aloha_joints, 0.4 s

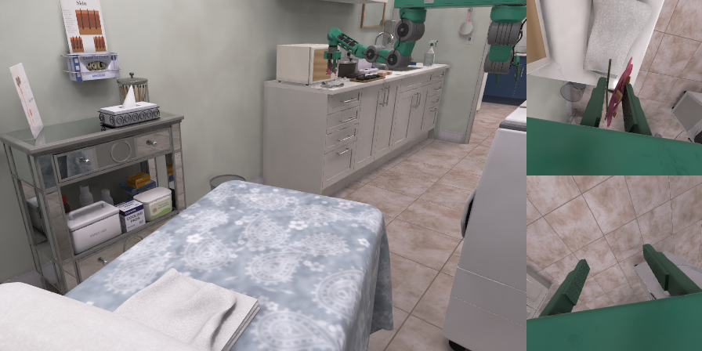R joints -18 31 46 33 105 150 131, 586 -98 243, 0 -21 -98, 0 -98 21, 92. L joints 86 17 67 27 123 144 45, 45 811 242, 0 0 -100, 12 -99 0, 26. Torso joints 313. Base. Camera -1980 -959 528, 58 72 -37, 78 -63 1
[1.495, 0.288, 1.172, 0.475, 2.155, 2.508, 0.777, 0.25, -0.310, 0.544, 0.810, 0.571, 1.839, 2.627, 2.284, 0.89, 0.313, 0.000, 0.000, 0.000]

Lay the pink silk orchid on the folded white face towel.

[1.430, 0.417, 0.950, 0.500, 2.252, 2.376, 0.939, 0.20, -0.309, 0.542, 0.812, 0.571, 1.838, 2.628, 2.283, 0.89, 0.313, 0.000, 0.000, 0.000]
